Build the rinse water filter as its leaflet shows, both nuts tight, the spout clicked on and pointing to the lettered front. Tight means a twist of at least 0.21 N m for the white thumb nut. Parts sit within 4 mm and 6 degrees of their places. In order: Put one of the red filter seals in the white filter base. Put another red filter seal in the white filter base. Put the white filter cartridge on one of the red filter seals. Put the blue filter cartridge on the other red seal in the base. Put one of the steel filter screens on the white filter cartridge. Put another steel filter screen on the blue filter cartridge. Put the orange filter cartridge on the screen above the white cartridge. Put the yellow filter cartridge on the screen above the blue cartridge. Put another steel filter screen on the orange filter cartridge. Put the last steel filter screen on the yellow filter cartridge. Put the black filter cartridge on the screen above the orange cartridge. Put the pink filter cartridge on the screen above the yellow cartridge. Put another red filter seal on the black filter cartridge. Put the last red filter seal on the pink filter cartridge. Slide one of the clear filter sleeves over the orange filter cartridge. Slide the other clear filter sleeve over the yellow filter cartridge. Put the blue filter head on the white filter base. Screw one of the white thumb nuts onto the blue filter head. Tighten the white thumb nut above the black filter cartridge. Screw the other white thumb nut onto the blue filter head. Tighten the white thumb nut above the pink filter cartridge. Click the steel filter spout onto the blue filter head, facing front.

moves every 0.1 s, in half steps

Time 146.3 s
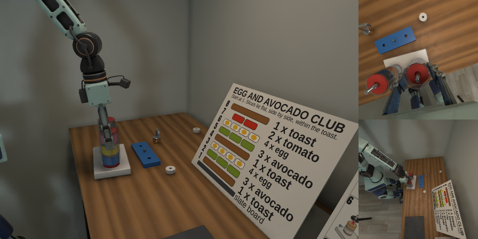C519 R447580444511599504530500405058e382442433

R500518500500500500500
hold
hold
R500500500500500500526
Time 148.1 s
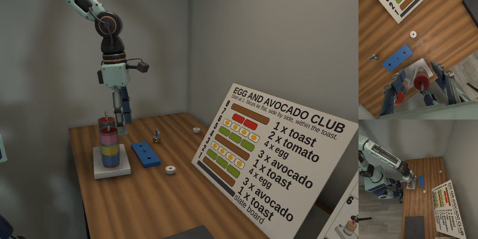C519 R462567444509600500496500400084e384443435

R551532514500560504500
R539536519500558502500
R532536526500558502500
R524538532502558504500
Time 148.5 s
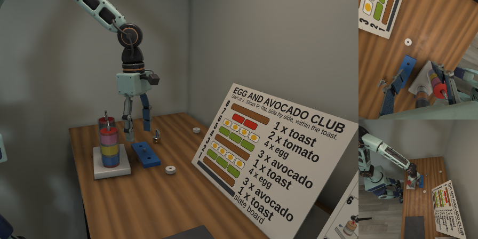C519 R470573448505600497457500410084e396451444

R519538539502558504500
R513540547502558502500
R506544556504558502500
R496548562504554500500
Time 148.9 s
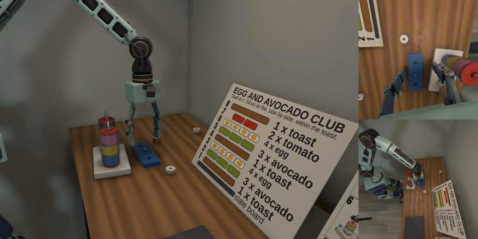C519 R472584460500600499419499441084e402459454

R491550567504546500500
R488544557502530500500
R491532539502518500500
R493516519502508500500
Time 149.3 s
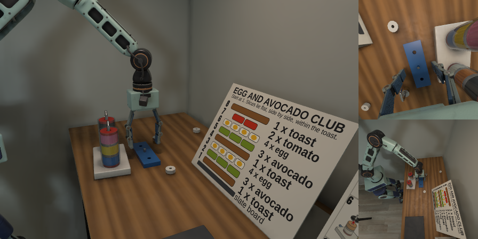C519 R470593471500600500408500460084e404465462

R498504506
hold
R500500500
R500504500
R500520500
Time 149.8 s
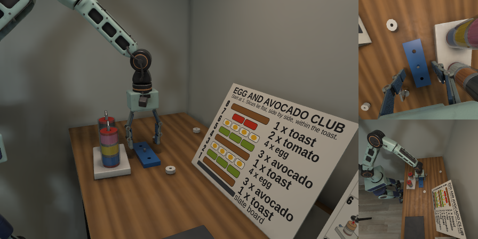C519 R470593471500600500408500460084e404465463

R502538500
R500540500
R500532500
R500516498
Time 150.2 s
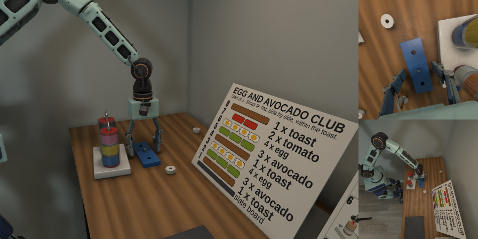C519 R470601471500600500408500460084e407469464

hold
R500500500
hold
R500500500500500500461
hold
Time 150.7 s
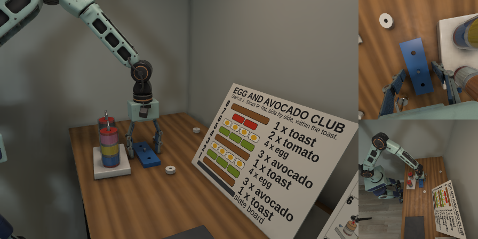C519 R470601471500600500408500460084e408469464

hold
hold
hold
hold
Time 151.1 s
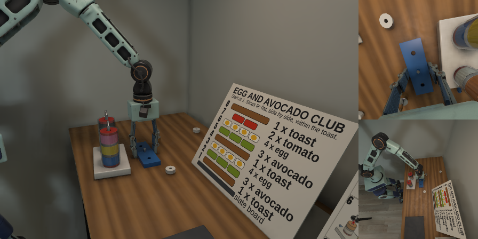C519 R470601471500600500408500460058e408469464

hold
hold
R498482500
R494458498
